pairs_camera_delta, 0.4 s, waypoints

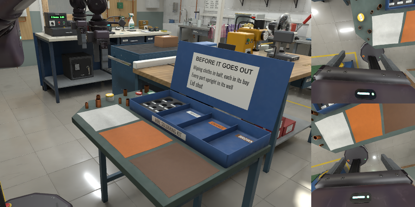R -211 -160 965, -3 93 37, 43 35 -83, 110. L -385 -311 1314, -3 93 37, 43 35 -83, 110. Base. Camera 562, 3 -93 -37

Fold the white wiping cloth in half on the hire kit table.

R: position x=+2 y=+0 z=+3 rotation rx=+0.0 ry=+0.0 rz=+0.1 | L: position x=+2 y=+1 z=+3 rotation rx=-0.1 ry=+0.0 rz=+0.1 | base forward=-29 left=+51 turn_left=-8.0
